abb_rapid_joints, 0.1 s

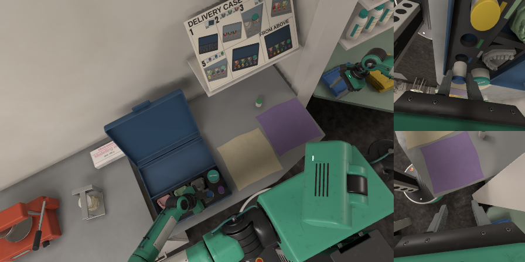R joints 80 93 -89 119 -72 68 -60, 422 -422 191, 7 42 -91, 98 -18 0, 52. L joints 32 94 -74 135 98 -34 -62, 297 294 81, 5 -60 -80, 100 8 0, 29. Torso joints 734. Base. Camera 56 272 1365, 39 -5 -92, -43 -89 -14
T_ROB_R: MoveAbsJ [79.8,93.3,-89.0,118.8,-72.2,67.9,-59.9], vmax, fine, tool0;
T_ROB_R: g_MoveTo 52.0;
T_ROB_L: MoveAbsJ [32.3,93.7,-73.8,135.2,98.2,-34.2,-62.2], vmax, fine, tool0;
T_ROB_L: g_MoveTo 29.1;
Set_torso [734.0];
Set_base [0.0,0.0,0.0];

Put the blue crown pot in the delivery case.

T_ROB_L: MoveAbsJ [32.1,93.4,-74.0,134.8,98.1,-33.9,-62.5], vmax, fine, tool0;
T_ROB_L: g_MoveTo 24.3;
